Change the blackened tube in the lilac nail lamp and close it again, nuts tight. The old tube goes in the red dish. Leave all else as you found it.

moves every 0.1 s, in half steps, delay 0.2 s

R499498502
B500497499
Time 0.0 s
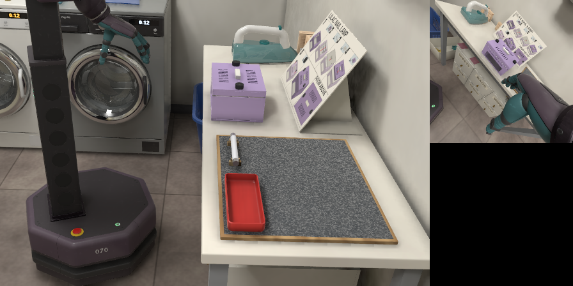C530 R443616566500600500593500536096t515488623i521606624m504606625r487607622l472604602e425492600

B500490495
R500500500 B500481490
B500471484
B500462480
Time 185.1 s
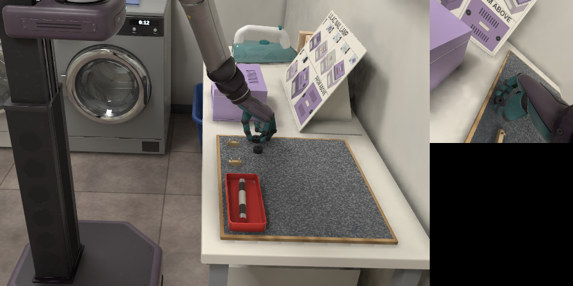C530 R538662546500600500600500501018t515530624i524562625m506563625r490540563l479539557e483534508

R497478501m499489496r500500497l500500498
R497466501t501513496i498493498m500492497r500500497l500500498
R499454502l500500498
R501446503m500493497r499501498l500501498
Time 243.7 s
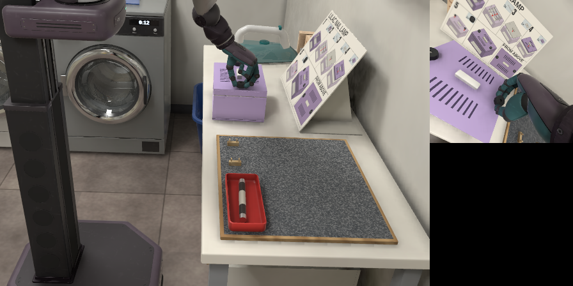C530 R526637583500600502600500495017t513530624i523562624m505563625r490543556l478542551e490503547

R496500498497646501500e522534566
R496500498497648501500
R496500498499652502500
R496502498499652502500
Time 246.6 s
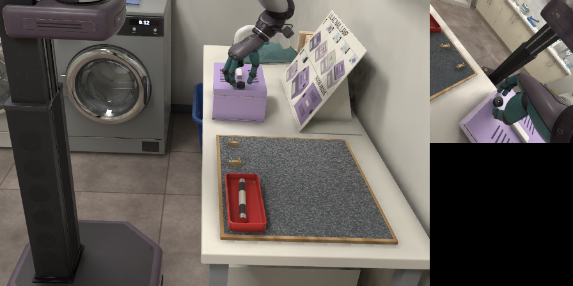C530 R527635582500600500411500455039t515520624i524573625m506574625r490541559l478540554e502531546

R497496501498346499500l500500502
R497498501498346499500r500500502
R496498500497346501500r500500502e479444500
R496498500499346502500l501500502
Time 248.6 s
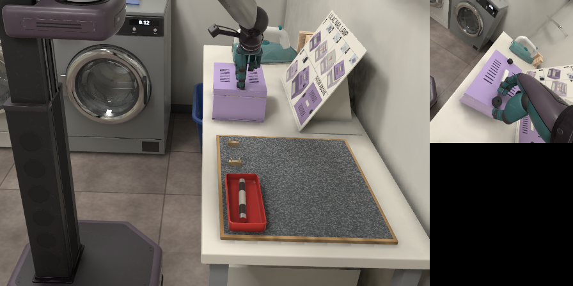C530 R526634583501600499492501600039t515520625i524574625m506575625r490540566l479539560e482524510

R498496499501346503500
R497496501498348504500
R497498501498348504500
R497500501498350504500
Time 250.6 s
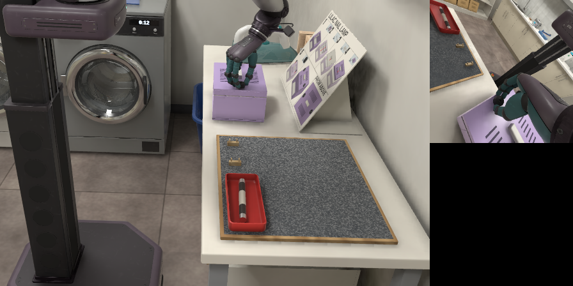C530 R527636583500600500415500447020t515528625i524563625m506564626r490540566l479539560e502535545

R496500498501604498500t502517494i499494498m500494497l500500497
R496500498501628498500t503517494i499494498m500494497r500500497
R495498497502642501500m499494498r500500497l501501498e463508399
R496498498502648501500t503518494i499492498m499493498l501501498
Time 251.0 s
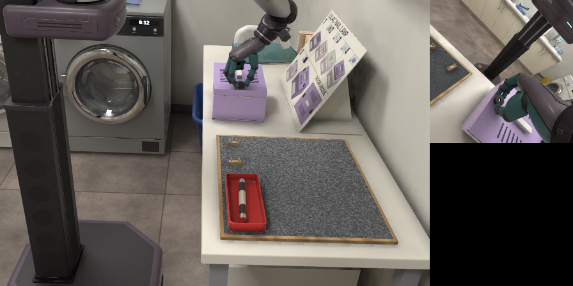C530 R527637583501600499401501488018t514530623i523564624m506564624r491540563l479539557e501537540

R496498498502650501500r500500497l501501498
R496496498502650501500i499493498m500493498l500500498
R496496498502652501500r499500497l500500498
R496496498503652499500
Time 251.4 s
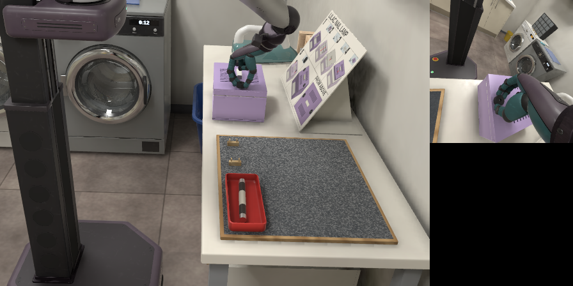C530 R527637582500600499423501564018t514530623i523563624m505563624r491540560l479540554e495537524

R496498498503652499500r500501498l500501498
R496498500503652499500
R496498500503650499500
R497498501501650498500r499501499l500501499
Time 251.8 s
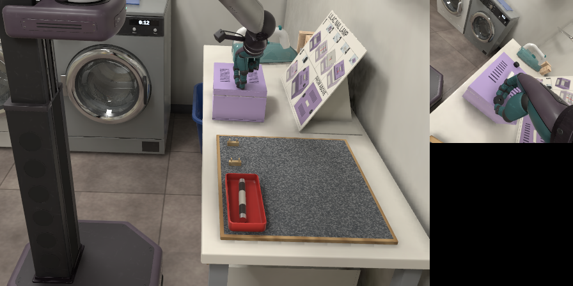C530 R526637582500600499497501600018t514531623i523564624m506563624r490541557l479541552e484528510

R496498503501650498500
R497498501501652498500e541424631
R498498499499652497500r500502499e549448642
R497498496496652498500e551472643
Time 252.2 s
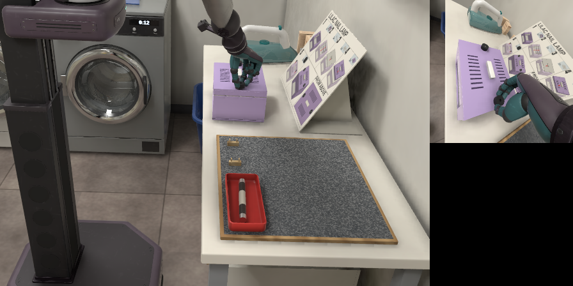C530 R526637583499600501572500569018t514530623i523563624m506563624r490542556l478542551e483514517

R497498496496650500500
R497498496496650500500e544510621
R497498496496650500500
R497498496496650500500e536538581
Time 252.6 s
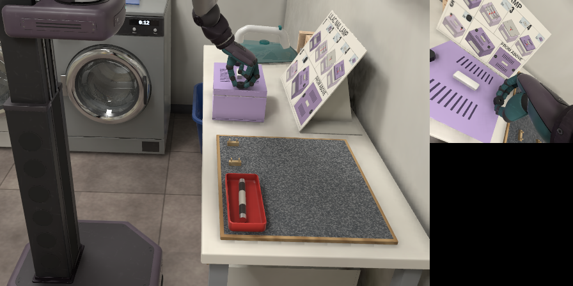C530 R526637583500600502600500491018t513530623i523563624m506562624r490543555l478542551e490508538

R496498498496650503500
R495498497496652503500
R495498497498652504500t504520494m500495498
R495500497499652502500
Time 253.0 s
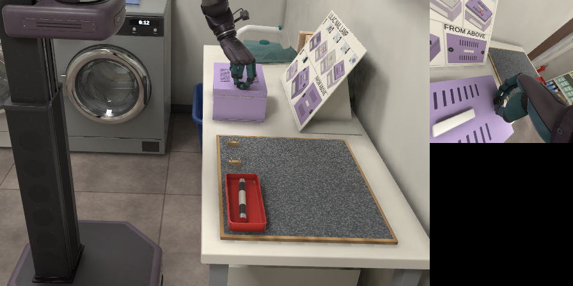C530 R527637583501600501560500420018t514530623i523563624m506562624r490543555l478542551e496512552

R496500498499650502500e523566499
R496500498499650502500
R496500498499650502500
R496500498501650503500
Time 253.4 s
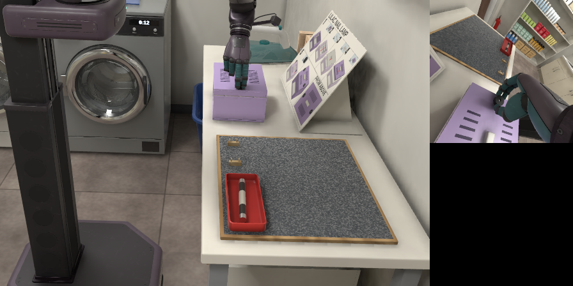C530 R527637583501600500480501402018t514530623i523563624m506562624r490543555l478542551e501521555

R496498498501650503500
R496498498501648503500
R495500497501632503500
R496500495502608501500
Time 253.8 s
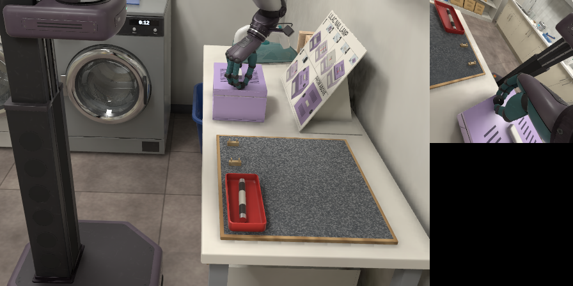C530 R527637583501600500414501450018t514530624i523563624m506562624r490543555l478542551e502530550

R495500497500570500500
R496498498500538500500
hold
hold
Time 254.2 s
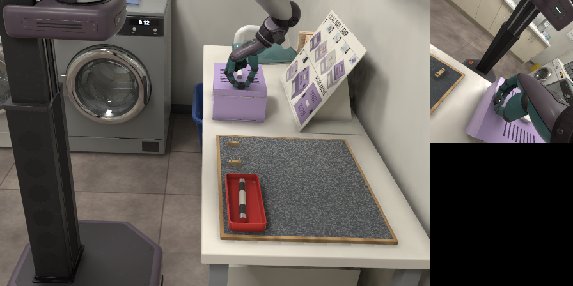C530 R527637583500600500400501503018t514530624i523563624m506563624r490543555l478542551e501533540

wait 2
R495500497t502510497i500497499m500497499
R495498497500494500500t500499500i500499500m500499500
R495494497500480500500t500498500i500502500m500502500
R496488498500460500500t500496500i500505500m500504500
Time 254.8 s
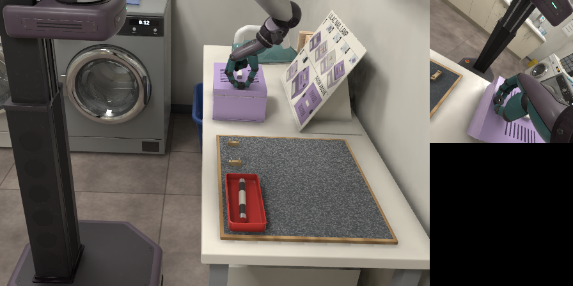C530 R527637583500600500400500508018t514530624i523563624m506563624r490543555l478542551e500533539

R498486499500430500500t501492500i500510500m500510500r500499502l500499501
R498486499500404500500t501491500i500507501m500509501r500498506l501498505
R497490501500378500500t501494500i500505501r500499504l500499503
R499494502499364502500t501498501m501502501r500497504l501498505
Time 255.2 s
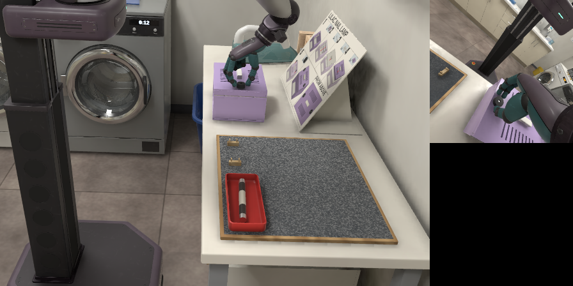C530 R526636582500600500401500489028t514525624i523568624m506567624r490543556l478542551e501532542

R499496502497354501500m501501500r500499505l500499504
R498498499497350501500
R498498499498348499500i500501500r500501503
R498498499498348499500r500500502l501500501
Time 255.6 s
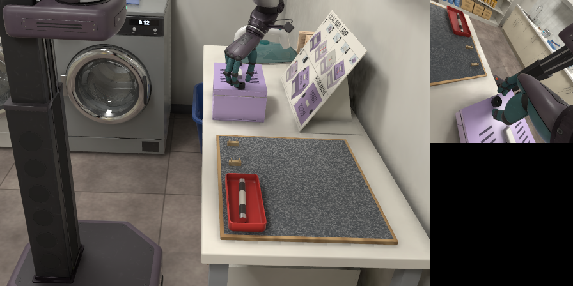C530 R526635583500600501433500426040t515519625i523573625m506574625r490540562l479539557e502528551

R498498499498348499500
R496498498500348500500
R496498500500348500500l500500501
R496498500500348500500e468444458
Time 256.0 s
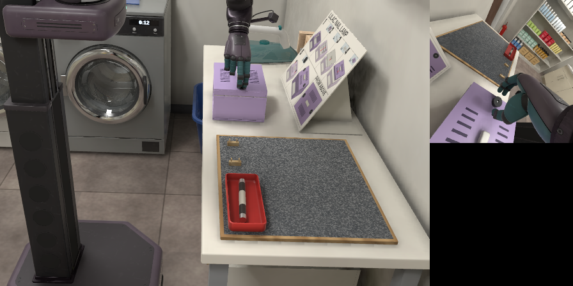C530 R527635582500600500511500401040t515519625i523574625m507574625r490540566l479539559e499518554

R493498501500348500500
R493498501500348500500e461462420
R491498500500348500500
R491498500502348501500e453488384
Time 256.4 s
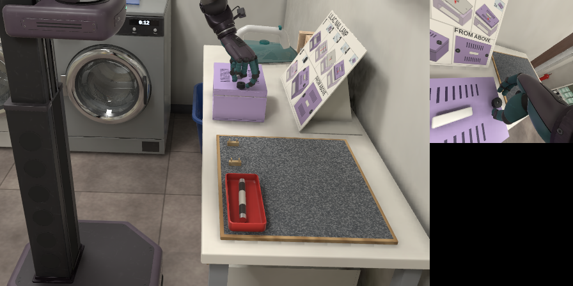C530 R527635583501600500582499443040t515519625i523574625m507574625r490540566l479539560e494509549

R490498497502348501500e450506369
R491498495500348500500e449530357
R491500491500348500500
R494500490500348500500
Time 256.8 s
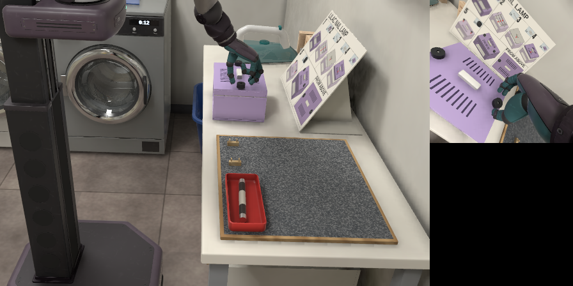C530 R527635584500600500597500525040t515519625i523574625m507574625r490540566l479539560e487506534

R498500487500350500500
R498500487500350500500e496610427
R499498488500350500500e520606470
R500498491502350501500e544592515
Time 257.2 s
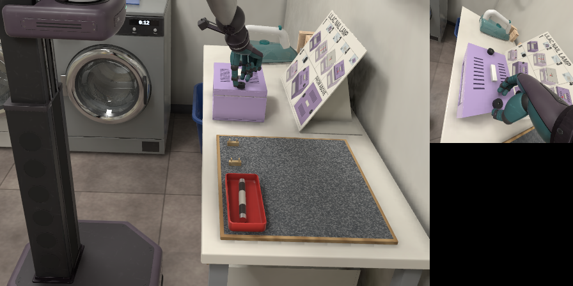C530 R526635584500600499544501590040t515519625i523574625m507574625r490540566l479539560e481516513

R500498496501348503500
R499498497501348503500
R498498499501348503500
R498496499500350504500
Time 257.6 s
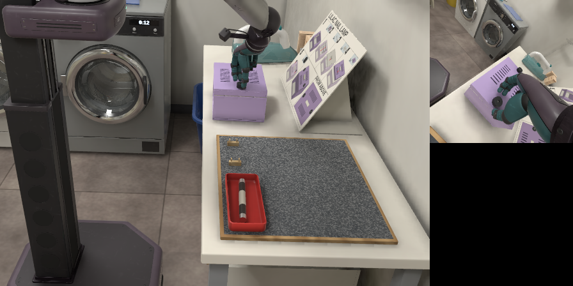C530 R526635583501600499462501592040t515519625i523574625m507574625r490540566l479539560e486531512

R498498499498350504500
R497500501496352503500
R500502500497362501500e538504599
R500504500497376501500
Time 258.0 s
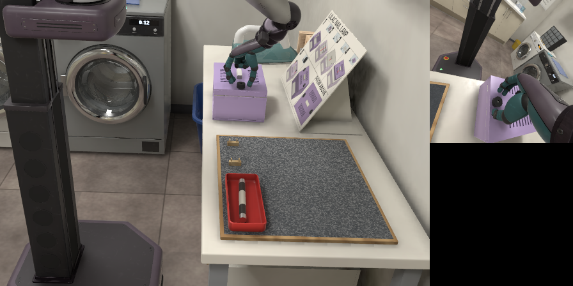C530 R526635582501600501405501532040t515519625i523574625m507574625r490540566l479539560e497537528

R501506498497404501500
R498508499497430501500
R498506499499460502500
R498502499499480502500
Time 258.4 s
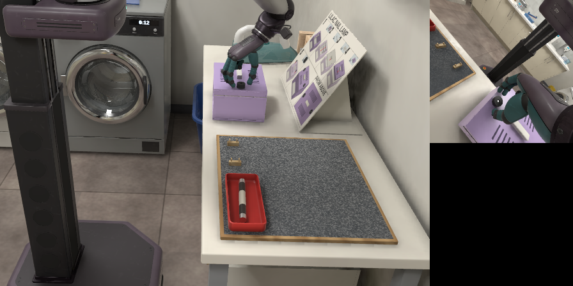C530 R526636583501600501408501462040t515519625i523574625m507574625r490540566l479539560e502536541

hold
hold
hold
Rt500507499i500495500m500495500
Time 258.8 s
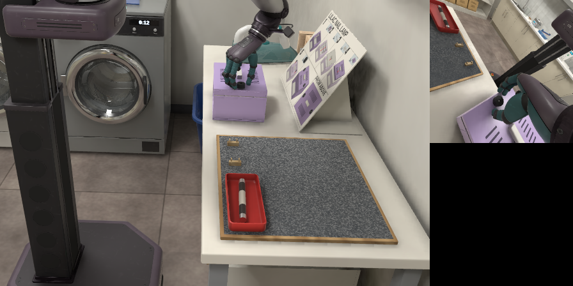C530 R526637583500600500416500446040t515519625i523574625m507574625r490540566l479539560e502536545

R498500499500504500500t500513499i500489500m500489500
R498500499501514498500t500513500i500489500m500489500
R498500499501528498500t500502500i500497500m500498500
R496500498500552500500t500503498i500501499m500501499r500500499l500500499e497516476
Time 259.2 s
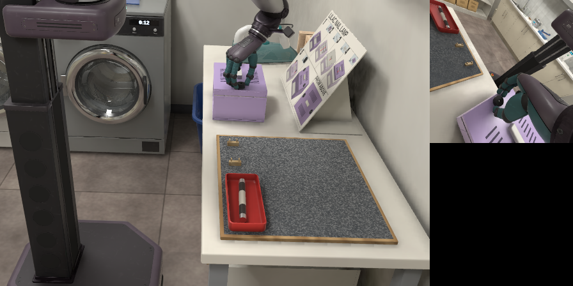C530 R526637583500600500416500446025t515527624i523567625m507567625r490540566l479539560e503536545

R496500498500576500500t501511496i499498498m499498498r500500497l500500497
R496500498500604500500t502519494i499493498m499493497l501500497e486522438
R497500496500626500500r500500497
R496498495502642501500t504519494i499492498m500494498r500500497l501501498
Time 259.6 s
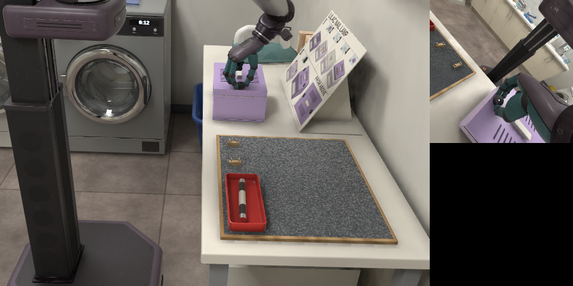C530 R527637583500600500403500474020t514529623i523565624m506564624r490540564l479539558e502537541

R496498495502648501500i499492498m500494498l500500498
R495498497502650501500r500500497l500500498
R496498498502652501500r500500497l500500498e432478389
R496498498502652501500t506519494l500501498
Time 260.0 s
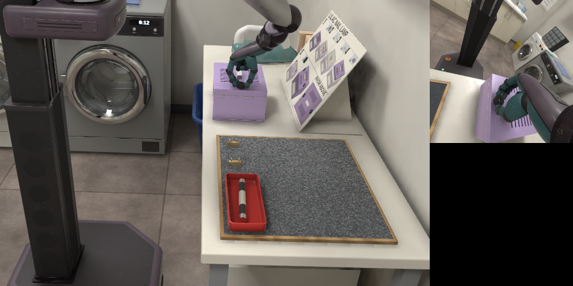C530 R527637583501600499413501549018t512530623i523563624m506562623r490540561l479540555e497538527

R496498498503652499500r500501498l500501498
R494500499503652499500
R494500499503652499500
R493500501503652499500t506519494i499492497r499501498l500501498
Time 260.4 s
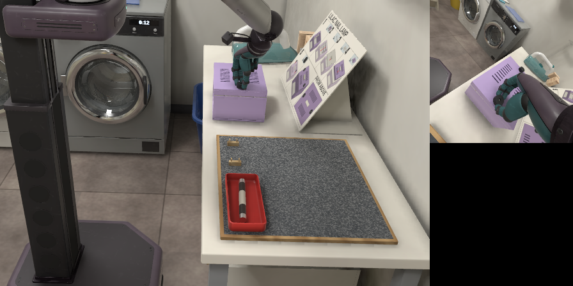C530 R527637583500600499479501598017t513530623i523564625m506562623r490540558l479541553e486532511

R495498502503650499500
R495498502501650498500e533404617
R495498502500650500500t507519494m500495499r500502499
R497498501498652499500e550448649
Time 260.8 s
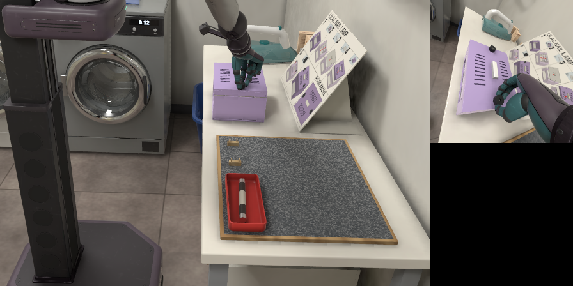C530 R527637583499600500559500580017t512530623i524563624m506562623r490541556l478542551e482518513

R497498501496652498500
R496498498496650500500e546494635
R496498498496650500500
R496498500496650500500t508520493i498493498e539526600
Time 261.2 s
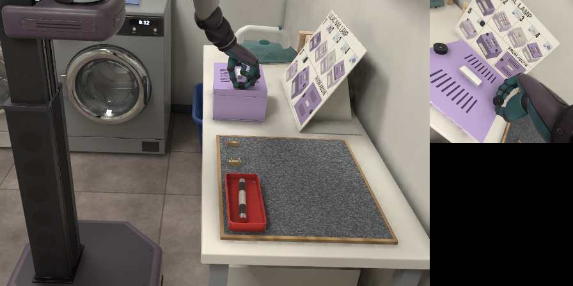C530 R527637583500600502600500508017t512530623i524563624m506561624r490543556l478542551e489508534

R497500501496650500500
R495500502497650501500
R495500502497652501500
R495500502499652502500e528562524
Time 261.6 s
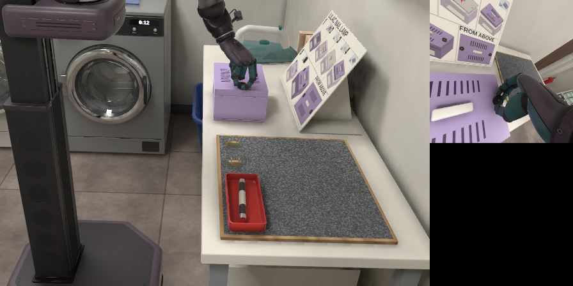C530 R527637582501600501573500432017t514530623i523563624m506561624r490543556l478542551e495511551

R496500500499652502500
R496500498501650503500
R496500498501650503500
R497498496501650503500
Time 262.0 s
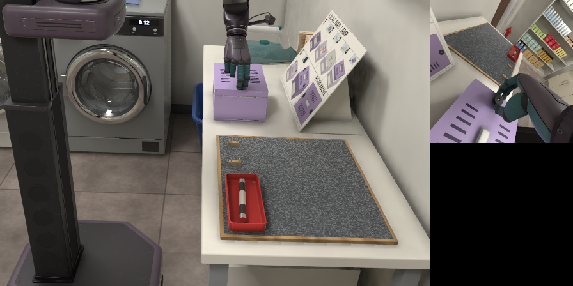C530 R527637583501600500497500400017t515530623i523564624m506561624r490543556l478542551e500520556

R496498495501652503500t504519494i499491497m500497498
R497498494499652502500
R495498493499648502500
R495500493499630502500
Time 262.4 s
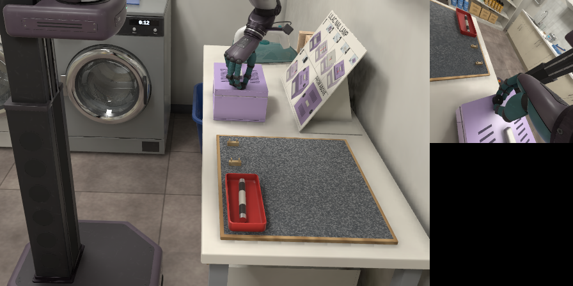C530 R527637583501600500423501436017t515530624i523564624m506560623r490543556l478542551e502528553

R495500493502608501500e487526423
R494500494502570501500
R494500494502538501500
R494500494
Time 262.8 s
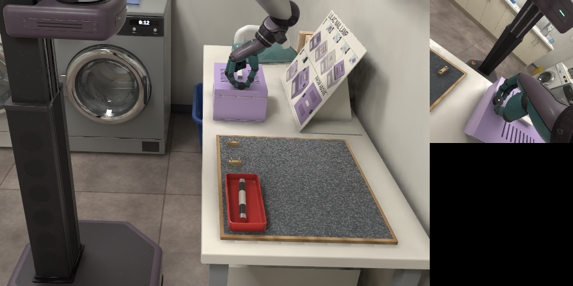C530 R527637583501600500400501501017t514529624i523563624m506560623r490543556l478542551e501533542

hold
hold
hold
Rt503511497i500496499m500499499
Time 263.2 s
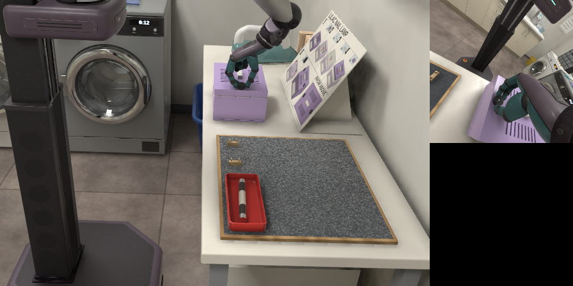C530 R527637583501600500401501512017t514529624i523563624m506561623r490543556l478542551e500534537

R494498494499496502500t500501500i500500501m500499500
R494494494499480502500t500498500i500502500m500502500
R494490494500460500500t501496500i500504500m500504500
R495488497500430500500t501492500i500509500m500511501r500499502l500499501
R498486499500404500500t502493500m500511502r500496503l501498505
R499490502498378499500r500498506l500499504
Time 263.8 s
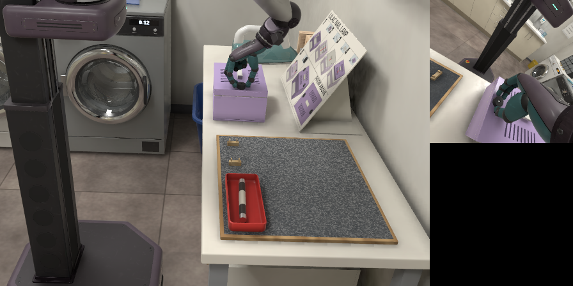C530 R526637582500600500400500503023t513525624i523565624m506563623r490543556l478542551e500534539

R500494500498362499500t501499500i500502501m501503501r500499504l501498504
R500496500498352499500m501501500r500500503l500499504
R500496500497348501500i500501500r500500502l501499504
R498496499497348501500m500501500r500500502l500501503
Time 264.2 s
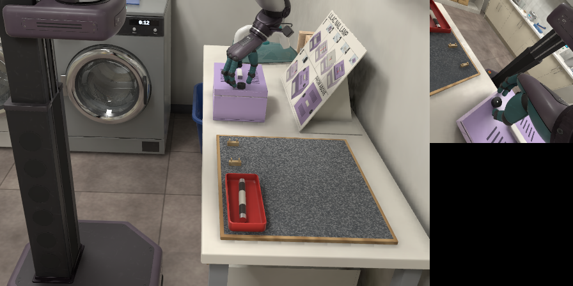C530 R526636582500600500417501445039t514519624i523573625m506573625r490540561l478540555e502530548

R498498499498346499500r500500502l500500502
R497496501500346500500r500500502l500500501
R497496501500346500500r500500502
R497498501500348500500r500500502e472442476
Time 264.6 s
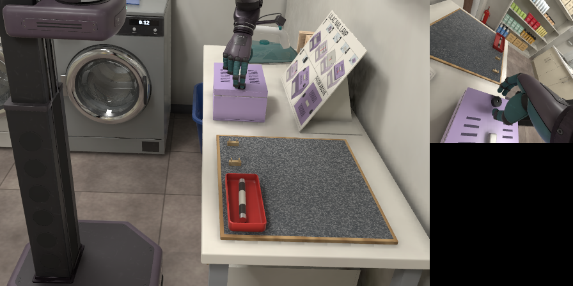C530 R527635582500600500486500401039t515519624i523574625m506574625r490540563l478539559e501522553

R495498502498348499500
R495500502500346500500e465452443
R493500501500346500500
R491500500500346500500e458472405
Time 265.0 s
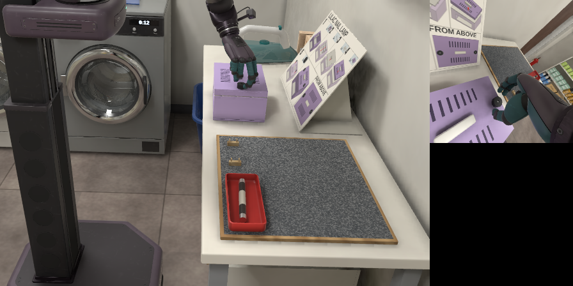C530 R527635582500600500566500425039t515519624i523574625m506574625r490540566l478539560e496512551

R489498499500348500500e453484389
R489498499500348500500e450502373
R490498497502346501500e448526364
R491500495502346501500
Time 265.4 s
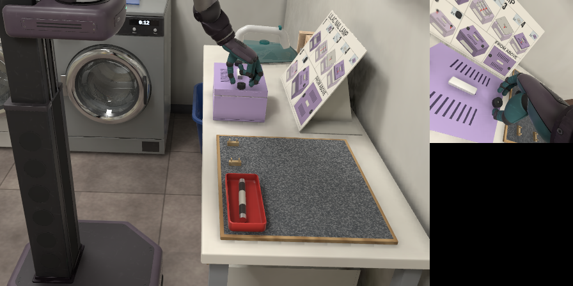C530 R527635583500600500600500502039t515520624i523574625m506574625r490540566l478539560e490506538

R494500490500346500500
R496500486500348500500e473602388
R499500486500348500500e496608427
R501498489500348500500e521602473
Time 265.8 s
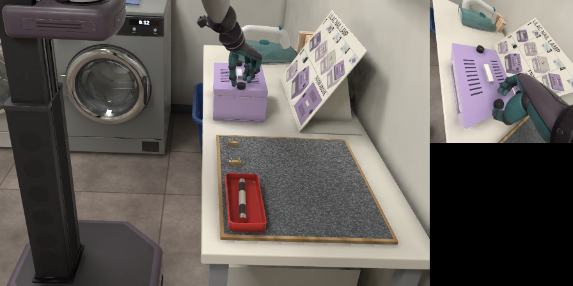C530 R526635584500600500563500577039t515520624i523574625m506574625r490540566l478539560e482512518

R501498494502348501500e544592515
R500496496502348501500
R499498497501348503500
R499496497501348503500
